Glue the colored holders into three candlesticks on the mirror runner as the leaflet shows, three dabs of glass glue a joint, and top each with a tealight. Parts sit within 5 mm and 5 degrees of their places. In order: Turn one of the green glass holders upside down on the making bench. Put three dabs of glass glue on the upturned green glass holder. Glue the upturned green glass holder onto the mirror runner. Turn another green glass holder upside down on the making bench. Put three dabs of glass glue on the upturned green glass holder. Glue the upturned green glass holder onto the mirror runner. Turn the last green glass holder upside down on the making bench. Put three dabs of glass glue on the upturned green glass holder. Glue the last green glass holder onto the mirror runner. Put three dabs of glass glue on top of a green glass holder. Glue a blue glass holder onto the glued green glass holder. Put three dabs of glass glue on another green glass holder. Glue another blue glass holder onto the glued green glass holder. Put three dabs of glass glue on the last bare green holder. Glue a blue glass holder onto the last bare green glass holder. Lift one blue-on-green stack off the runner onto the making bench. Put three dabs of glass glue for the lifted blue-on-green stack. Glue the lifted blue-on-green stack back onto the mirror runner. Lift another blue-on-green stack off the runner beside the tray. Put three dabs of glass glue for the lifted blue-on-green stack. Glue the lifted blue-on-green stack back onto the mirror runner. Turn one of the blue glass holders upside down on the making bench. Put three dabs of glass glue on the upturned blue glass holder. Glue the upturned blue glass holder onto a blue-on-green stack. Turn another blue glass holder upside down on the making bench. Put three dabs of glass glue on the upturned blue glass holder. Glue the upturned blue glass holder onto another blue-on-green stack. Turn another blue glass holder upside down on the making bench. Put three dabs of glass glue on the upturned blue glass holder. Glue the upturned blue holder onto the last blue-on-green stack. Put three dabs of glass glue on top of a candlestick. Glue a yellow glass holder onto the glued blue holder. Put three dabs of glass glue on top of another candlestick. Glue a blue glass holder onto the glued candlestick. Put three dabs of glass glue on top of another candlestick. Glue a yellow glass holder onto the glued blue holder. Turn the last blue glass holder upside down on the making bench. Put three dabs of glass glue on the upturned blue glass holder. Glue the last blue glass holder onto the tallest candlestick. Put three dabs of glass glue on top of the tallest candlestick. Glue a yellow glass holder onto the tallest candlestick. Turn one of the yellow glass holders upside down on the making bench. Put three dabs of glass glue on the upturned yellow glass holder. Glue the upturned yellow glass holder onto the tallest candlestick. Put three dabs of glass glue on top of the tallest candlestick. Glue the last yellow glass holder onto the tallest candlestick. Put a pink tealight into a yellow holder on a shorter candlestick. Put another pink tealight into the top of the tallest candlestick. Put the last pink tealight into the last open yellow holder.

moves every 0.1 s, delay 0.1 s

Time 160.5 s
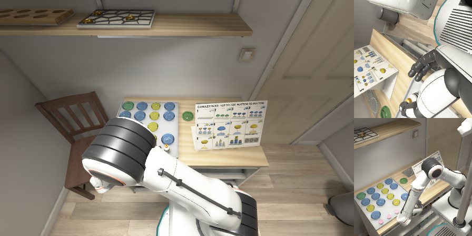C549 R483675339549514586559568456065t521523677i533609678m509610678r486557593l469556584e477556286 E500550

R503503501491489489500
R504503501491489490500
R503503501492490489500
R502503501492490489500
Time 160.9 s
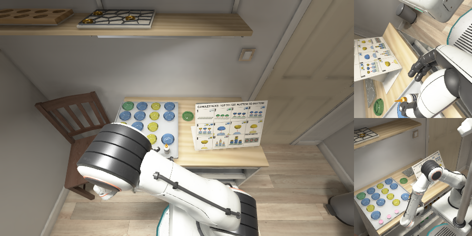C549 R483677340536519591576550459065t521523677i533609678m509610678r486557593l469556584e474558285 E500550

R502503501492491489500
R503503500492491488500
R503504500492491488500
R503504500493491488500
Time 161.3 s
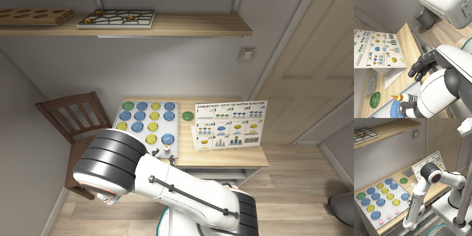C549 R483679340527525593589531466065t521523677i533609678m509610678r486557593l469556584e472561283 E500550

R502503500496494492500
hold
hold
hold
R500502501496497495500
